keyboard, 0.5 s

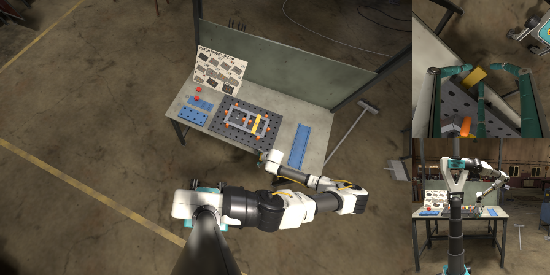R 406 1214 294, 4 98 19, -99 2 11, 50, tips 0 -31 199, 27 15 199, -27 15 199. Base. Camera 2041, -1 93 36, 100 1 0

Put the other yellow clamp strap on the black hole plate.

> d3 r1 s2 k7 q10 x6 thumb 0 2 0 index -3 -1 0 middle 2 -1 0
